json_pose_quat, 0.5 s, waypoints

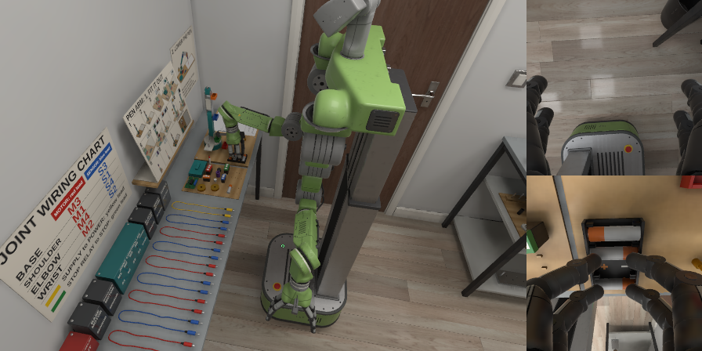R 429 -264 34, -17 0 -99, 0 -100 0, 23, tips 18 -19 146, 18 19 146, -18 20 147, -18 -19 146. L 88 491 22, 3 34 -94, 100 -9 0, 126, tips 18 74 147, 18 -74 147, -18 -74 147, -18 74 147. Base. Camera 157 902 1082, 8 -70 -71, -99 -16 4
{"right": {"position": [0.429, -0.264, 0.034], "rotation": [0.002, 0.996, -0.003, -0.084], "gripper": 0.023, "thumb": [0.018, -0.019, 0.146], "index": [0.018, 0.019, 0.146], "middle": [-0.018, 0.020, 0.147], "ring": [-0.018, -0.019, 0.146]}, "left": {"position": [0.088, 0.491, 0.022], "rotation": [0.120, -0.727, -0.664, -0.128], "gripper": 0.126, "thumb": [0.018, 0.074, 0.147], "index": [0.018, -0.074, 0.147], "middle": [-0.018, -0.074, 0.147], "ring": [-0.018, 0.074, 0.147]}, "base": [0.000, 0.000, 0.000]}

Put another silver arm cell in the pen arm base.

{"right": {"position": [0.427, -0.229, 0.046], "rotation": [0.002, 0.996, -0.003, -0.087], "gripper": 0.049, "thumb": [0.018, -0.035, 0.147], "index": [0.018, 0.034, 0.147], "middle": [-0.018, 0.035, 0.147], "ring": [-0.018, -0.035, 0.147]}, "left": {"position": [0.088, 0.491, 0.021]}}
